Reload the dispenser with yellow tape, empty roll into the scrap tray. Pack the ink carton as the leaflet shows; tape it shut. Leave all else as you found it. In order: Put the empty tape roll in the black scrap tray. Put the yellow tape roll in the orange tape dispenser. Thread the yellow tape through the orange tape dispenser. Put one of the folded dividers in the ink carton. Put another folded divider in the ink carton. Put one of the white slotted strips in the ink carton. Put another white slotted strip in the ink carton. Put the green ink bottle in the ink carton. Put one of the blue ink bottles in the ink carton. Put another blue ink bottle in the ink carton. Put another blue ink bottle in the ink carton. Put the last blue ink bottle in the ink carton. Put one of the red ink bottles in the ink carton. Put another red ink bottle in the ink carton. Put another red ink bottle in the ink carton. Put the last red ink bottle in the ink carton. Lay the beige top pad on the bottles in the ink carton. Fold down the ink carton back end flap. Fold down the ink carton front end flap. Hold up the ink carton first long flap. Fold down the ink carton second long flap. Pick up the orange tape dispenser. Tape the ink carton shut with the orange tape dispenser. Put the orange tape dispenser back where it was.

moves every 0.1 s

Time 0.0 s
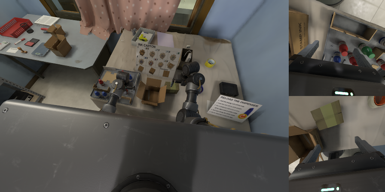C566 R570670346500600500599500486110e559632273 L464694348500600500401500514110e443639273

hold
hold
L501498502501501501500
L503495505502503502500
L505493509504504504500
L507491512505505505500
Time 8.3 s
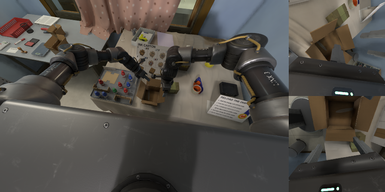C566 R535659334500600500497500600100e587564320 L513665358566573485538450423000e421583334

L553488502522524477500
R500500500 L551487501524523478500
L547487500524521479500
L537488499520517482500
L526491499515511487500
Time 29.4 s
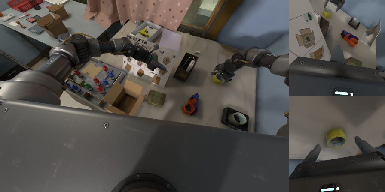C566 R652660365536588530455489588109e632560295 L537633358585550482488485402000e427574338

R528500507499476484500
R520500505499482488500
R511499503500490494500
hold
hold
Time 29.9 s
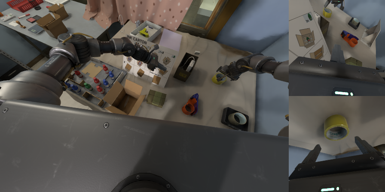C566 R662660367541582539431500572109e635562292 L537633358585550482488485402000e427574338

hold
R501506501
R502513503
R502520506
R503524506
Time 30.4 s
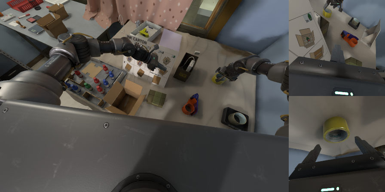C566 R663665369541582539431500572109e632567294 L537633359585550482488485402000e427574338

R504523506
R505520505
R505519505
R505519505e483528503
R503512503e489520501
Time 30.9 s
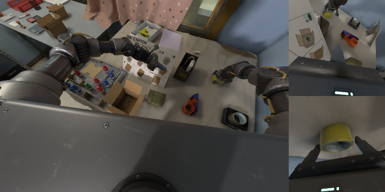C566 R665677372541582540431500572109e623580297 L537633359585550482488485402000e427574338

hold
hold
hold
hold
hold
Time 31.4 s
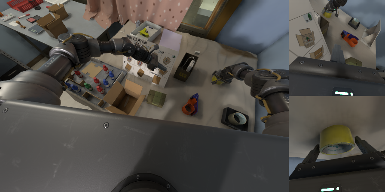C566 R665678372542582539431500572109e623582297 L537633359585550482488485402000e427575338

hold
R499499500
hold
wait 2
R500500500500500500460
R500500500500500500460
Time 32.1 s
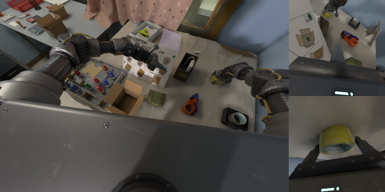C566 R665678372542582540431500573109e623582297 L537633358585550482488485402000e427575338

R500500500500500500460
R500500500500500500460
R500500500500500500490
R500500500500500500490
R498491499499499500490 L500495500
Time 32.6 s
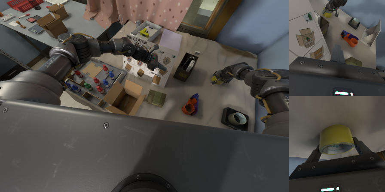C566 R665678372541582539431500572094e622582297 L537633358585550482488485402000e427574338

R494476498498496500500 L500485500
R481467494493489499500 L500483499
R461469486485477499500 L500490499
R447473482480469499500
R444475481478467499500e505469503
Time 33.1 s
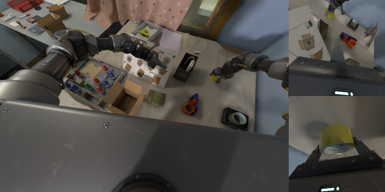C566 R647663366530590533410515541094e632563295 L537628359585550482488485402000e426572339

R443476481479466499500e500472505
R444476481480466500500e497478506
R444475481482465502500
R443475481483464504500
R443475481485463505500
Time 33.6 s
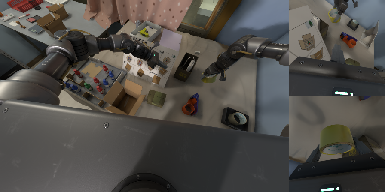C566 R617650356512598516405516473094e631550298 L537627359585550482488485402000e426572339

R443475480485463506500
R449477482487467506500
R462482486490475504500
R475489491493484503500
R489495496497493502500
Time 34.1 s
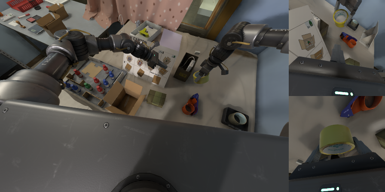C566 R597641349501600500427501432094e625541303 L537628359585550482488485402000e426572339

R498499499499498501500
hold
R500500500
B500500497
R499499500 B500500487
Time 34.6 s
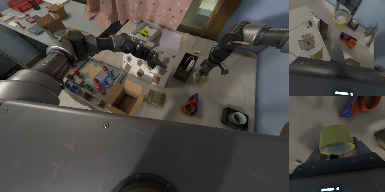C566 R597641349500600500428500431094e625541303 L537628359585550482488485402000e426572339

B500500472
R502500499 L502500499 B500500458
R503500498 L503500498 B500500447
R503500498 B500500437
L501499499 B500500431
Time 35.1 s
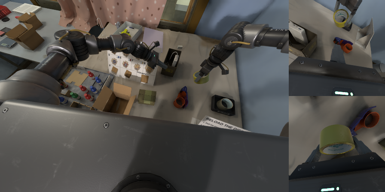C566 R597641348500600500428500431094e623541306 L537628358585550482488485402000e423572337

B500500429
B500500429
B500500432
B500500438
B500500448
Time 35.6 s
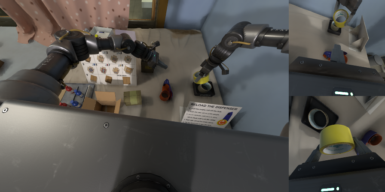C566 R597641348500600500427500431094e623541305 L537628358585550482488485402000e423572338

B500500460
L498500500 B500500473
R497499501 B500500488
L497500501
R498499501
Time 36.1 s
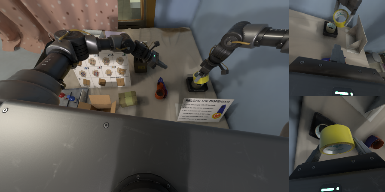C566 R597641349500600500428500431094e625541303 L537628358585550482488485402000e426572339

hold
hold
hold
R487503497500495503500 L500504496502501506500
R471508494501489507500 L497509493505502513500
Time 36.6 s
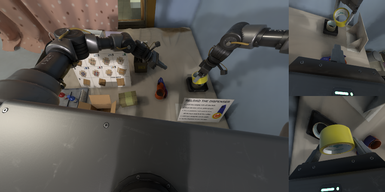C566 R593642348497600500431498427094e625542303 L537629357581556483488486402000e427570339

R455513490502483512500 L493512491508504521500
R445516486502478515500 L488514491511505526500
R439517485502476517500 L481511494514506528500
R438517485503476517500 L475507499516506528500
R437517486505476517500 L471500505518507527500
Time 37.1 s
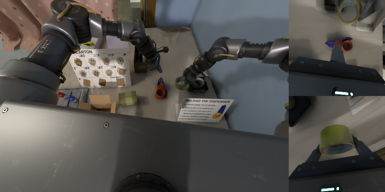C566 R563651341470595498469488406094e622551305 L527634355545589495481504402000e439552342

R437517485507476517500e489524506 L468494508518508527500
R438516485509477518500e488526506 L467487512519508526500
R441515485509479517500e486529505 L469482515519508524500
R451513487507483515500e486524505 L474481514516507519500
R465509492505488511500e488518504 L482484511512505514500
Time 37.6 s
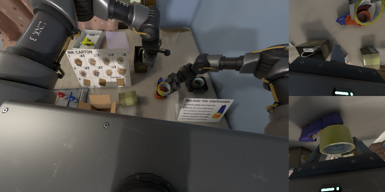C566 R533659334445583494508498400094e615565308 L512627362508597522463523410000e453531340

R481505496503493506500 L490492506507502508500
R494501499 L497497502
R499499500
hold
hold
hold
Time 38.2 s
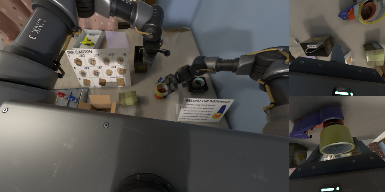C566 R530659333443582493512500401094e614567309 L511625363504597526461525411000e456528338

hold
R501500500
hold
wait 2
R499505500
R499511500
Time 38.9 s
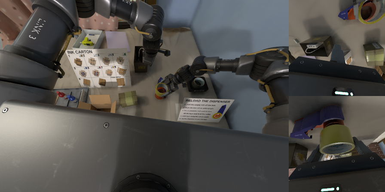C566 R530660333443582493512500401094e613568309 L511625363504597526461525411000e456528338

R501514500
R502514501
R501514501
R501514500
R500516500
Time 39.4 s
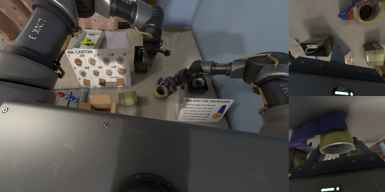C566 R531668333443582493512500401094e611573308 L511625363504597526461525411000e456528338

R500518499
R500519499
R500518500
R500511500
R500504500
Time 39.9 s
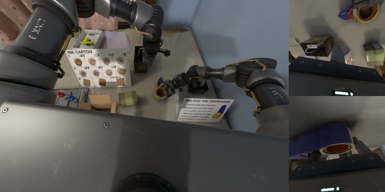C566 R531677333443582493512500401094e609579308 L511625363504597526461525411000e456528338

hold
hold
R500500500
hold
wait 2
R500500500500500500514
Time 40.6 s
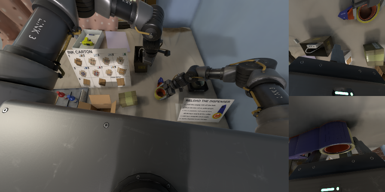C566 R531677333443582493512500401094e609579308 L511625363504597526461525411000e456528338

R500500500500500500510
hold
hold
hold
R500493500 L506507497496499496500
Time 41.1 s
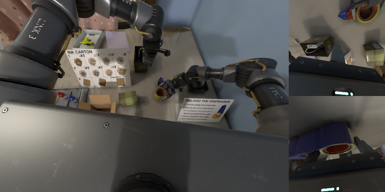C566 R531676333443582493512500401104e609579308 L511625363504597525461525411000e456528338

R500484500 L515516492491498492500
R500472500501500499500 L525527489486495486500
R500463500501498498500 L533534486482493480500
R501472499505489492500 L536534487480493476500
R501487500511479484500 L535531490480493474500
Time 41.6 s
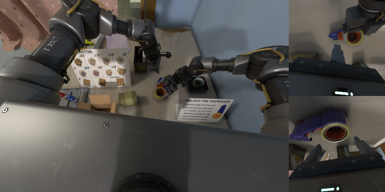C566 R531663333451587493523505403104e610568310 L527641357534594498476507403000e449547342

R500499500514474480500 L531528494481492473500
R501503501514472479500 L527525499483492472500
R503505500511471479500 L519522503485492472500
R504504500509471478500 L512522506487492471500
R503503500507476481500 L502518508491493474500
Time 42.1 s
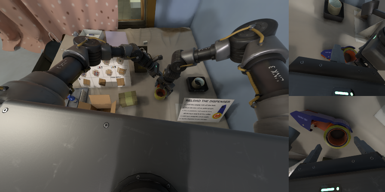C566 R532664333490599497571505429104e587555321 L538654357576563482488487402000e439578338

R501502500505481486500 L495515507494495480500
R501501500503489492500 L495508505497497488500
hold
L502500500
hold
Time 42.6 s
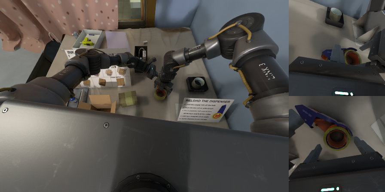C566 R533665334500600501580501439104e576553324 L536657359585550483489485402000e434589334

R499500500
hold
L499500500
R499500500 L499500500
hold
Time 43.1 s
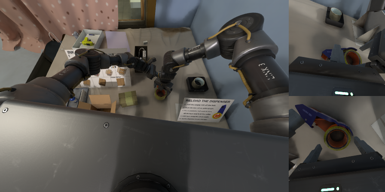C566 R532665334500600500579500439104e576553324 L536657359585550483489485402000e434589333

hold
R499502500500496500460 L499509499500499500500
R500503500500492500460 L499518499
R500504499500490499460 L500520499500499500500
R501504500500490500460 L500516501
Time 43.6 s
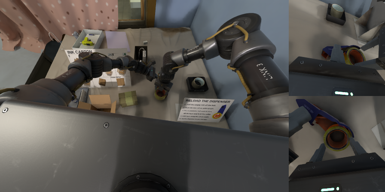C566 R532666334500600500586500449070e575553324 L536664359585550484490485402000e436592332

R500504500500490500469 L499513500501499500500
R500504499500491500500 L500509500
R500505499500492500500
R500506500500494500500 L500503499
R500508500
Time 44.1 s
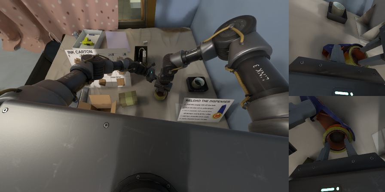C566 R532669334500600500592500462046e574555324 L536666359585550485491486401000e438595331

R500508500500499500500
R500505500
R500502500
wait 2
R501500500500501500520
R501500500500503500500
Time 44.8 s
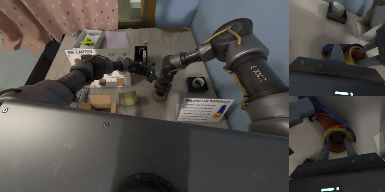C566 R532671334500600500592500462046e574556324 L536666359586550485491486401000e438595331

R500500501500504500500
R500501501500506500500
R500501500500515500500
R500501500500526500500
R500501501500539500500e511515497
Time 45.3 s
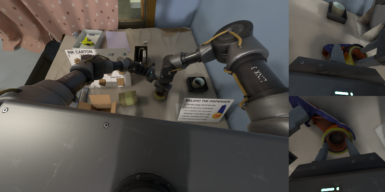C566 R532671334500600500581500441055e575558323 L536666359586550485491486401000e438595331

R500501501500549500500
R501501500500554500500
R501501500500555500500
R500501500500555500500
R500501500500555500500
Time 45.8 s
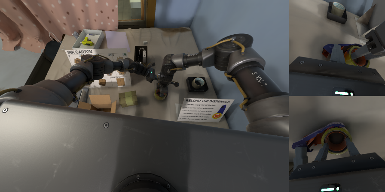C566 R532671334500600500496500400055e581567321 L536666359586550485491486401000e438595331

R500501500500555500500
R501501500500554500500
R500501500500554500500e506510496
R500501499500555500500
R500501499500555500500
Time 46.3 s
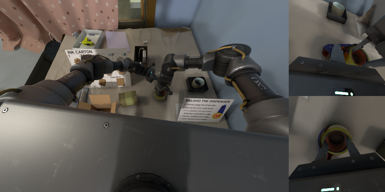C566 R533671334500600500413500451055e584574319 L536666359586549485491486401000e438595331

R500501499500555500500
R500501499500555500500e501506498
R499501499500555500500e499498501
R499501499500554500500
R499501499500555500500e499500500
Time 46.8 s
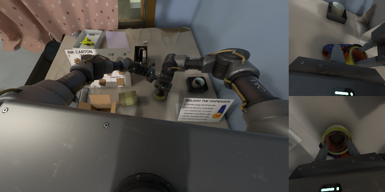C566 R533671334500600500413500549055e585577318 L536666359586549485491486401000e438595331

R500501500500555500500
R499501500500555500500e498498501
R499501500500555500500
R499501500500555500500e499498501
R500501500500555500500
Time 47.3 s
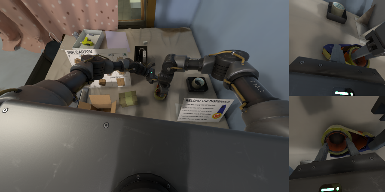C566 R532671334500600500498500600055e585577318 L536666359586549485491486401000e438595331

R500501501500554500500e499498501
R500501501500555500500
R500501501500555500500e499498501
R501501501500555500500
R500501501500554500500e502507497
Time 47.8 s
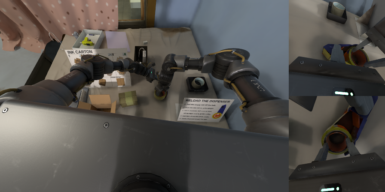C566 R532671334500600500584500554055e585577318 L536666359586549485491486401000e438595331

R501501501500555500500
R501501501500552500500
R501501501500533500500
hold
hold
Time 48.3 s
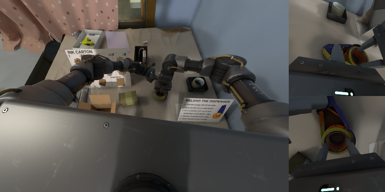C566 R532671334500600500599500487055e586582316 L536666359586550485491486401000e438595331

R501501501500500500500
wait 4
R501501501500500500490
R501501501500500500490
R501501501500499500493
hold
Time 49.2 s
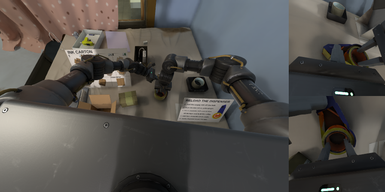C566 R532671334500600500599500487043e586582316 L536666359586550485491486401000e438595331

R501500500500498500500
R501500500500483500500
R500500500500464500500e497489505
R500500500500453500500
R500500500500450500500
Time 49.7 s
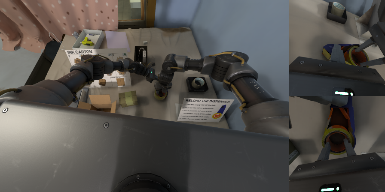C566 R533671334500600500595500531043e586578317 L536666359586549485491486401000e438595331

R500501500500449500500
R500500501500450500500e495487505
R500501500500450500500
R500501500500450500500
R501501500500450499500
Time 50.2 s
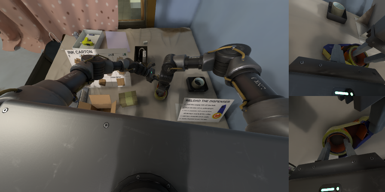C566 R532671334500600500530500595043e584572320 L536667359586549485491486401000e438595331

R501501500500450500500e494485505
R500501500500450500500
R501501501500450500500
R502501501500450500500
R501501500500450500500
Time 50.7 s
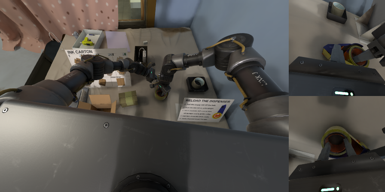C566 R533671334500600500441500581043e580565322 L536666359586549485491486401000e438595331

R499500499500450500500
R499500499500450500500e494494502
R499500500500450500500e499500500
R500501500500450500500
R501501501500450500500e500501500
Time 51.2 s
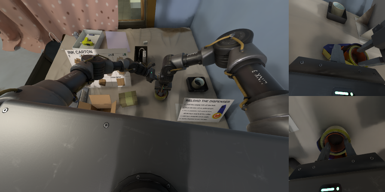C566 R532671334500600500400500501043e578562323 L536667359586550485491486401000e438595331

R500500500500451500500
R500500500500466500500
R500501500500486500500
hold
hold
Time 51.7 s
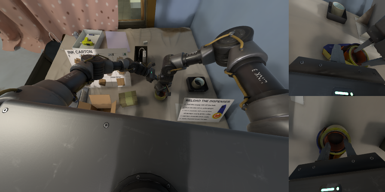C566 R532671334500600500412500453043e578561323 L536666359586550485491486401000e438595331

R501500500500502500523
R501500500500503500500
R500501501500504500500
R499501501500506500500
R499501500500515500500
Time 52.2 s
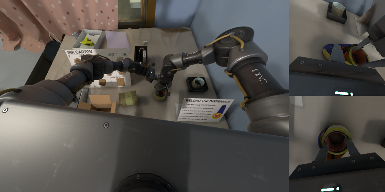C566 R532671334500600500409500459055e578562323 L536666359586550485491486401000e438595331

R500501500500525500500
R500501500500537500500
R500501500500547500500
R500501500500552500500
R500501500500552500500
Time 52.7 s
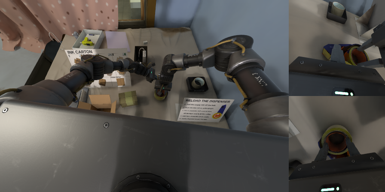C566 R533671334500600500404500529055e582568321 L536666359586550485491485401000e438595331

R500501500500552500500
R500501500500552500500
R500501501500551500500
R500501500500551500500e503511496
R500501500500551500500
